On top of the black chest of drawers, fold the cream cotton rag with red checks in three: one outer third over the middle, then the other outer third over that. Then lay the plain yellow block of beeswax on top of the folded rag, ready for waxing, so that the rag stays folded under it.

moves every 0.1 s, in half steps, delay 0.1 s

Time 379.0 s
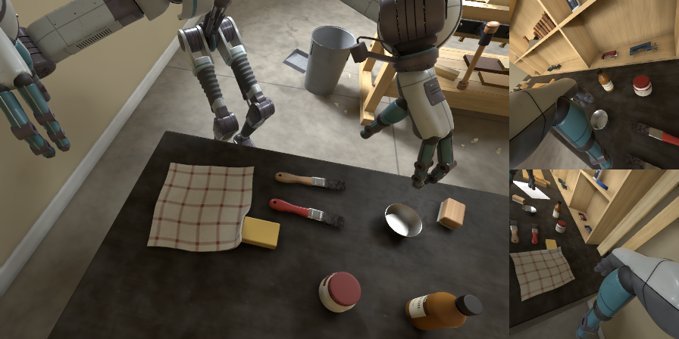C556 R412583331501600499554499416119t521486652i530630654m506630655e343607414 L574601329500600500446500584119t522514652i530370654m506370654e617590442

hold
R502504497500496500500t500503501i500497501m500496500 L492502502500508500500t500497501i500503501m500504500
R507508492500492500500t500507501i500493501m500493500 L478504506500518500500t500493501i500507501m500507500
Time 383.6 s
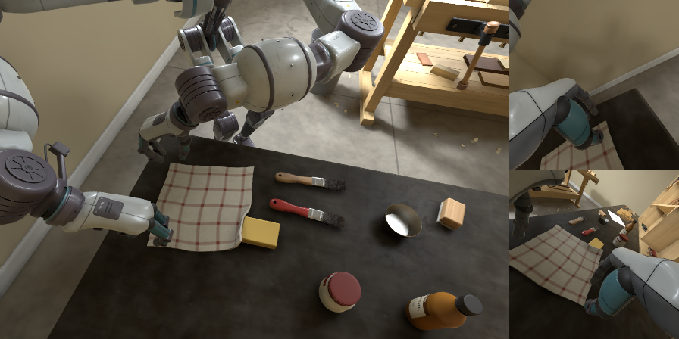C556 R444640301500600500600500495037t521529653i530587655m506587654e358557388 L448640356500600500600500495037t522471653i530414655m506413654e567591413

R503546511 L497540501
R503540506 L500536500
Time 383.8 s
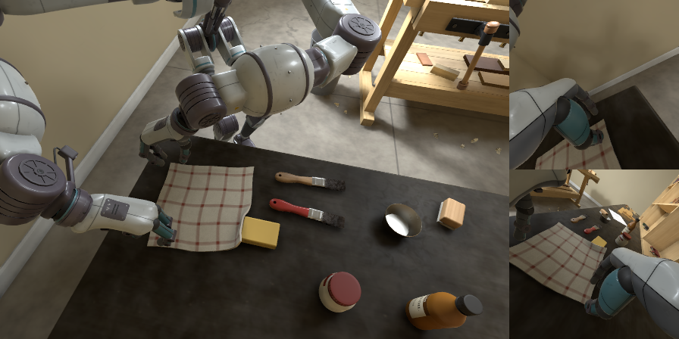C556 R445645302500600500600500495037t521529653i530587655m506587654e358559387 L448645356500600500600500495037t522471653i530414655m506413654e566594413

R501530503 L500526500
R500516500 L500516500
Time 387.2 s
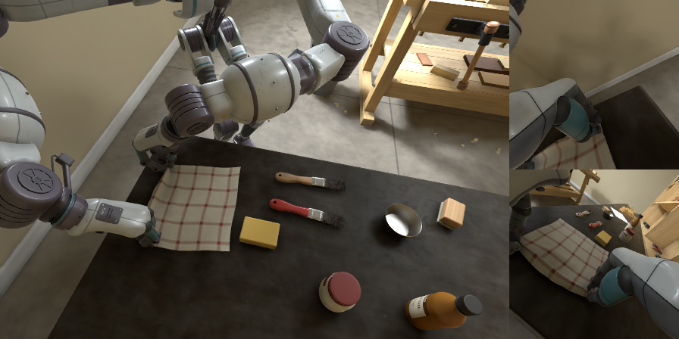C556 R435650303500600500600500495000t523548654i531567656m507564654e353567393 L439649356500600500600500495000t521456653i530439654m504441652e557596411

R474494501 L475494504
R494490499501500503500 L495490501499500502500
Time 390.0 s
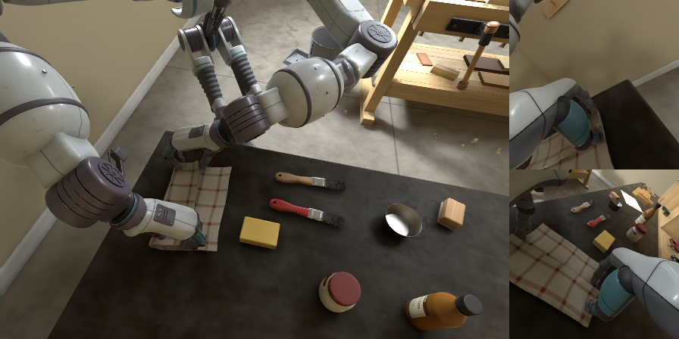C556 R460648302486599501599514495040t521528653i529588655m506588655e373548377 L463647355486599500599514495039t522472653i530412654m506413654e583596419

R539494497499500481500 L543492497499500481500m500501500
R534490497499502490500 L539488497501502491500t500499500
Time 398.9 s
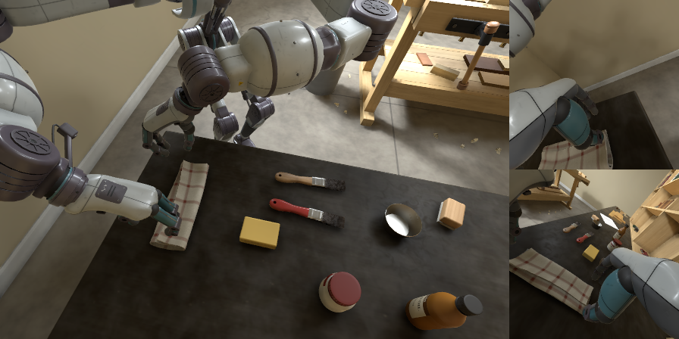C556 R453629304504600499599496487069t521513653i530603654m506603654e355565390 L457632360505600500599495511038t522471653i530413655m506413655e578580415

R602464504502504501500t500489500i500511500m500511500 L594470522501478503500e597476545
R606474504500504500500t500488500i500511500m500511500 L594474522501478503500e594482548
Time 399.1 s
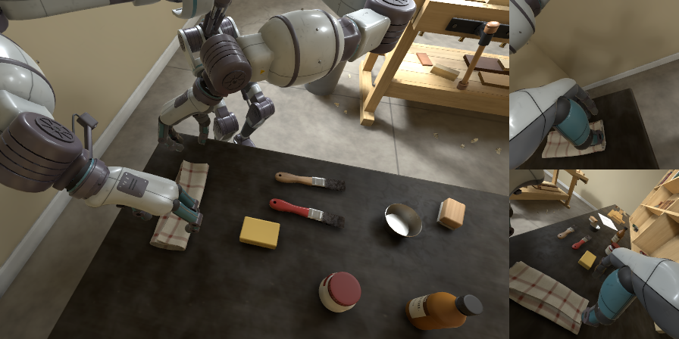C556 R464625305503600500599497485083t521507653i530610654m506610654e360558386 L467629363504600500598497519038t522471653i530413655m506413655e588578420

R609486504499506502500t500488500i500511500m500511500 L595478521501480503500e590484553
R609496504499506502500t500491500i500508500m500508500 L595480521501480503500e584484554
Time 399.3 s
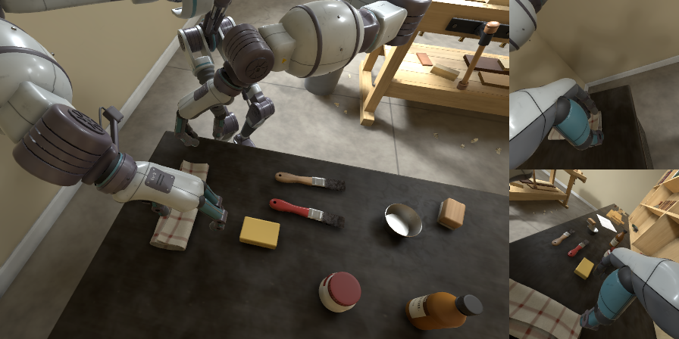C556 R475623305502600500599498483099t521498653i530618655m506617655e367551381 L477627365503600500596498526038t522471653i530413655m506413655e598576426

R609504504500504500500m500505500 L595478521501480503500e583484560
R604520505500504500500 L595484523502480501500e579488563
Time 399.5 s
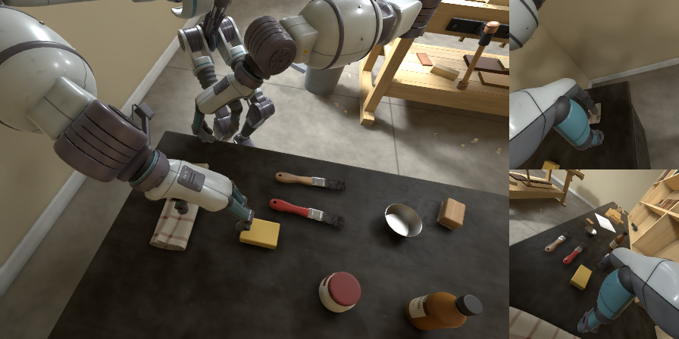C556 R487623306501600500598499482107t521494653i530622654m506622655e375546376 L487624368501600500594499534038t522471653i530413655m506413655e608574432

R600528503500504500500 L592482521502480501500
R581538504499504502500 L579488519502480501500
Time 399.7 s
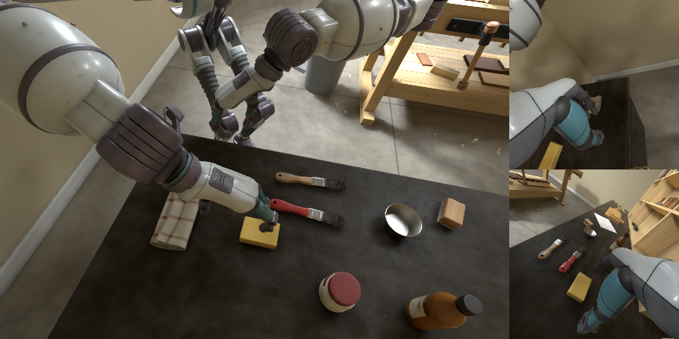C556 R498626306500600501598500480108t521494653i530622654m506622655e384542371 L497622370501600500591499541038t522471653i530413655m506413655e616573439

R560540500497504501500 L564490514500482500500
R535534500498504499500 L543494509500486500500
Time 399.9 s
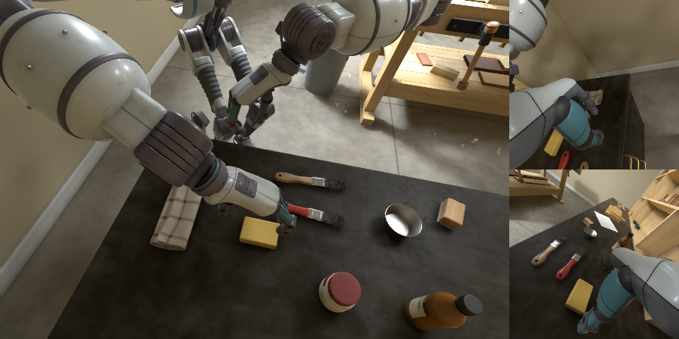C556 R505630306499600500598501479108t521494653i530622654m506622655e390541368 L504621372500600500588500547038t522471653i530413655m506413655e621573445

R516526500 L526496506502490501500e521490524
R504514500 L512498503
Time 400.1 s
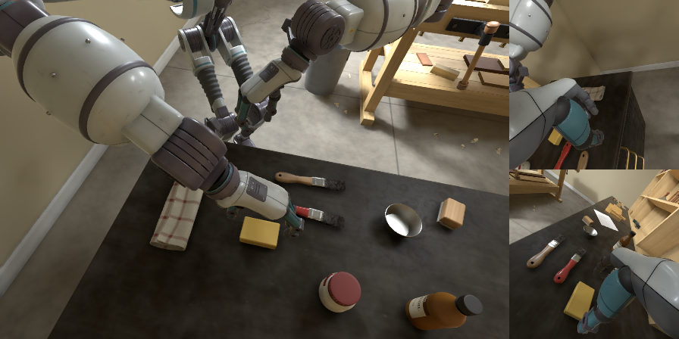C556 R507633306500600500598500478108t521494653i530622654m506622655e393541367 L508621372500600500586500551038t522471653i530413655m506413655e624572448

R501506498
hold
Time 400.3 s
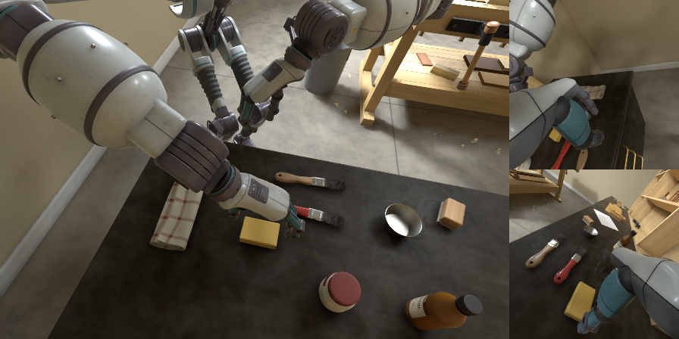C556 R507634306500600500598500478108t521494653i530622654m506622655e393541367 L508621373500600500586500551038t522471653i530413655m506413655e624571448

L500500500
hold
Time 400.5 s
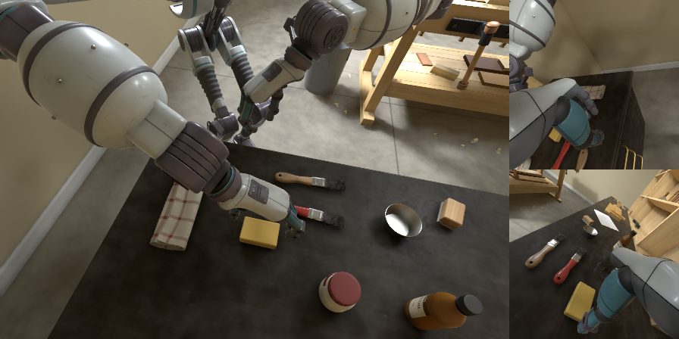C556 R507634306500600500598500478108t521494653i530622654m506622655e393541367 L508621373500600500586500551038t522471653i530413655m506413655e624571448

hold
R500516500
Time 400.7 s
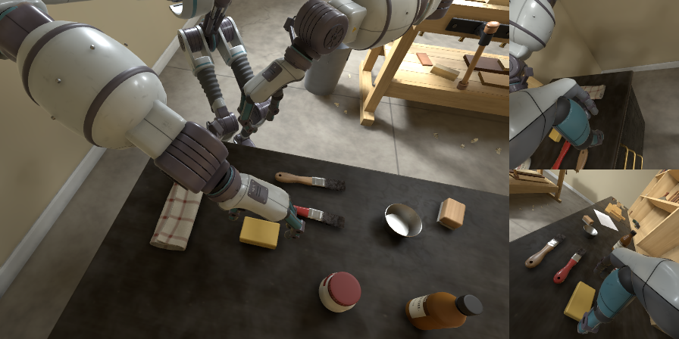C556 R507634306500600500598500478108t521494653i530622654m506622655e393541367 L508621373500600500586500551038t522471653i530413655m506413655e624571448

R500536500
R500552500
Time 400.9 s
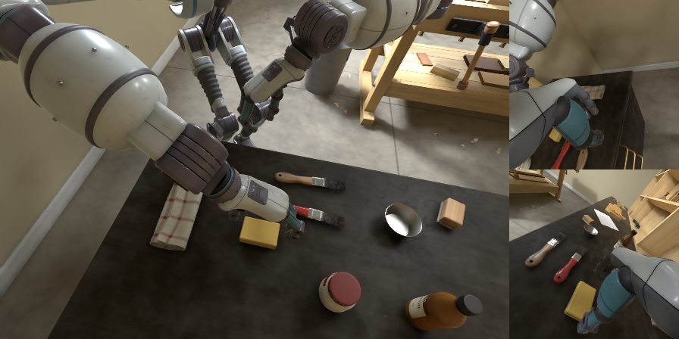C556 R507637306500600500598500478108t521494653i530622654m506622655e393542366 L508621373500600500586500551038t522471653i530413655m506413655e624571448

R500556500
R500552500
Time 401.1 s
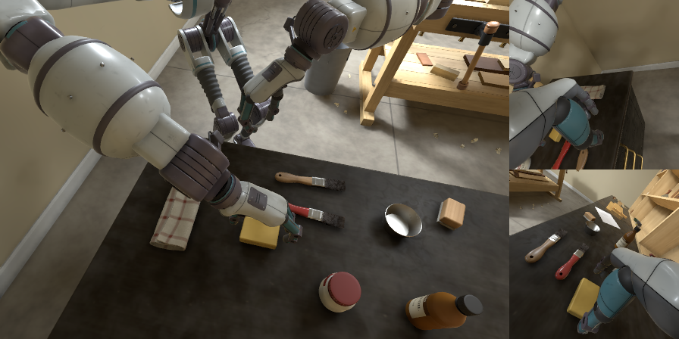C556 R507643306500600500598500478108t521494653i530622654m506622655e394545365 L508621373500600500586500551038t522471653i530413655m506413655e624571448

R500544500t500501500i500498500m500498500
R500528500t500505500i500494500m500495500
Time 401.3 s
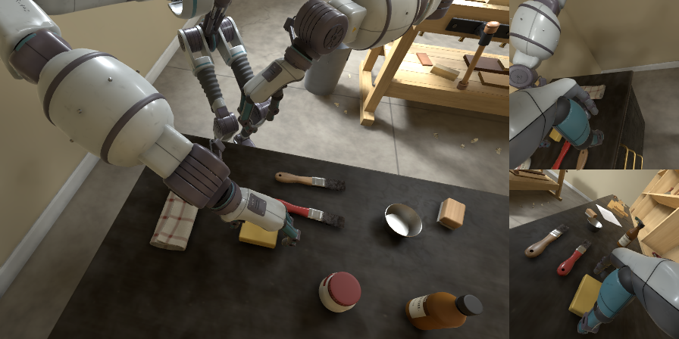C556 R507648306500600500598500478108t521493653i530622654m506622655e395547364 L508621373500600500586500551038t522471653i530413655m506413655e624571448

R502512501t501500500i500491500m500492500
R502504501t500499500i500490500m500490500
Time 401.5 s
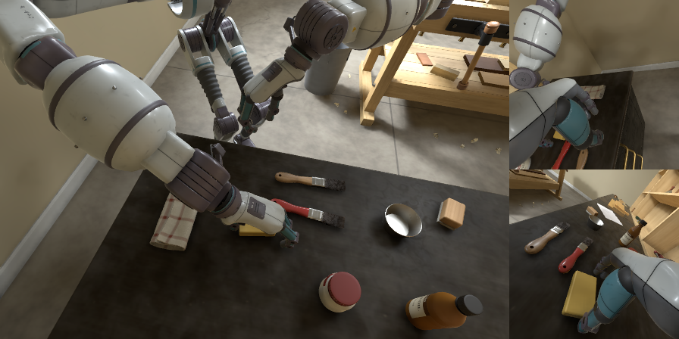C556 R507650306500600500598500478100t522496653i530616654m506617655e395547364 L508621373500600500586500551038t522471653i530413655m506413655e624571448

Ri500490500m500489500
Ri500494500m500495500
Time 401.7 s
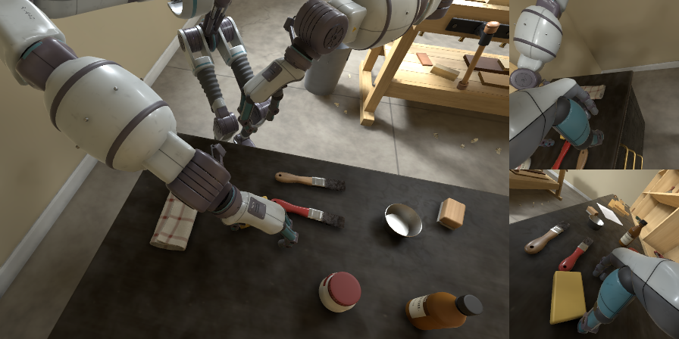C556 R507650306500600500598500478096t521494653i530609654m506611655e396547363 L508621373500600500586500551038t522471653i530413655m506413655e624571448

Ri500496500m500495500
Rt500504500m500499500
